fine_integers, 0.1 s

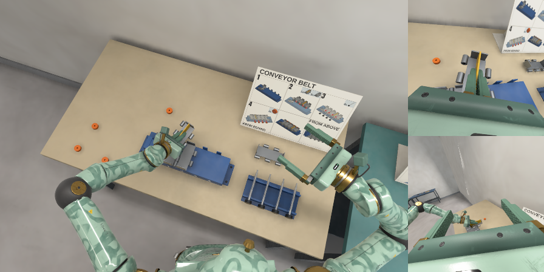R 419 -184 534, 69 72 -7, 72 -69 -2, 110. L 609 143 150, 67 -48 -56, -60 -80 -3, 3. Base. Camera 166 56 1219, 38 0 -93, -1 -100 0
41899,-18413,53433,-18163,-7587,-16751,11000,60901,14340,15012,24177,-8238,13030,336,0,0,0

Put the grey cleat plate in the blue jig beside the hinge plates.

41883,-18521,53422,-18155,-7578,-16753,11000,58490,10265,13818,25098,-7486,13473,0,0,-17,6
